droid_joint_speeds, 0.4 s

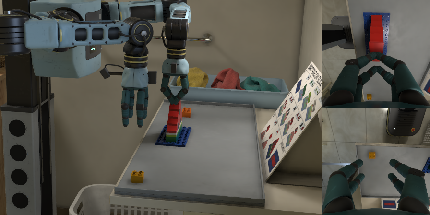R joints 66 101 -62 135 96 -90 -58, 317 -363 175, 0 0 -100, -4 100 0, 57, tips 19 -36 131, 19 37 131, -19 36 131, -19 -36 131. L joints 97 15 -98 103 -84 83 86, 382 -23 144, 0 0 -100, 100 -2 0, 0, tips 19 3 130, 19 -5 131, -19 -3 131, -19 6 130. Torso joints 682. Base. Camera 552 -1675 559, -12 96 -26, 99 13 3

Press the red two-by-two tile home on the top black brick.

[0.00, -0.02, 0.00, -0.02, 0.00, -0.01, 0.00, 0.49, 0.000, 0.000, 0.000, 0.000, 0.000, 0.000, 0.000, 0.000, 0.000, 0.000, 0.000, 0.000, -0.03, 0.00, -0.03, -0.01, -0.03, -0.03, -0.01, 1.00, 0.000, 0.000, 0.000, 0.000, 0.000, 0.000, 0.000, 0.000, 0.000, 0.000, 0.000, 0.000, -0.001, 0.000, 0.000, 0.000]
